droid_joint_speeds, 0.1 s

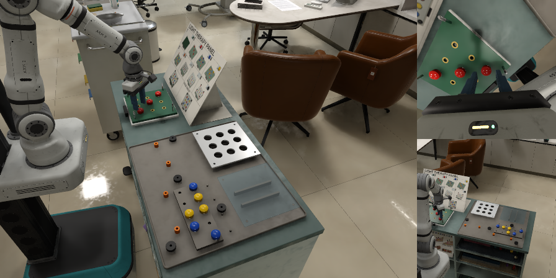R joints -20 8 129 0 44 57, 412 128 72, 0 0 -100, -60 -80 0, 42. Torso joints 455. Base. Camera 452 -918 781, 18 73 -66, 97 -22 1

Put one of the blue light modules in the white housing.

[0.45, -0.15, -0.12, 0.00, 0.27, -0.45, 0.62, -0.001, 0.000, 0.000, 0.00]
